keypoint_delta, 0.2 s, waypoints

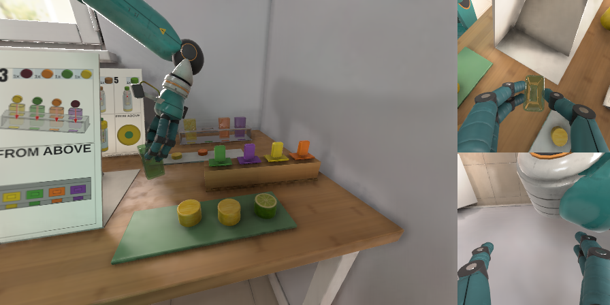R 218 -216 -315, 22 97 5, -21 -1 98, 126, tips 0 -75 146, 12 74 147, -12 74 147. L -184 147 335, -38 86 -33, -65 0 76, 24, tips 0 21 146, 12 -20 147, -12 -20 147. Base. Head 52 24. Camera 214, 0 41 91, 100 0 0

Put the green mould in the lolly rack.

Ri500500500m500500500 L500497501511500488489500512t500490496i500508497m500508497 B500500500
